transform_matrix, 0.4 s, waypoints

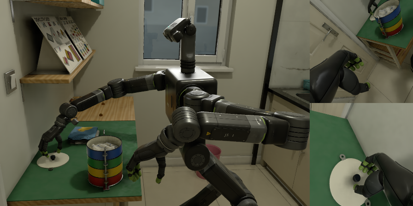R 638 -112 43, 0 0 -100, 80 60 0, 42, tips 15 18 124, 21 76 125, 4 75 125, -13 75 121, -27 78 110. L 227 435 245, 1 -1 -100, -87 50 -1, 50, tips 15 -15 125, 21 -79 126, 4 -80 125, -13 -79 122, -27 -82 109. Base. Camera 313 1115 700, -14 -94 -31, -99 13 3
right matrix: -0.599 0.801 0.000 0.638 0.801 0.599 0.003 -0.112 0.002 0.002 -1.000 0.043; gripper: 0.042; thumb: 0.015 0.018 0.124; index: 0.021 0.076 0.125; middle: 0.004 0.075 0.125; ring: -0.013 0.075 0.121; little: -0.027 0.078 0.110
left matrix: -0.498 -0.867 0.007 0.227 -0.867 0.498 -0.005 0.435 0.001 -0.008 -1.000 0.245; gripper: 0.050; thumb: 0.015 -0.015 0.125; index: 0.021 -0.079 0.126; middle: 0.004 -0.080 0.125; ring: -0.013 -0.079 0.122; little: -0.027 -0.082 0.109
base: 0.000 0.000 0.000

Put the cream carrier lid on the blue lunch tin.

right matrix: -0.599 0.801 0.000 0.638 0.801 0.599 0.003 -0.112 0.002 0.002 -1.000 0.023; ring: -0.013 0.076 0.121
left middle: 0.004 -0.079 0.125; ring: -0.013 -0.080 0.122; little: -0.027 -0.081 0.109
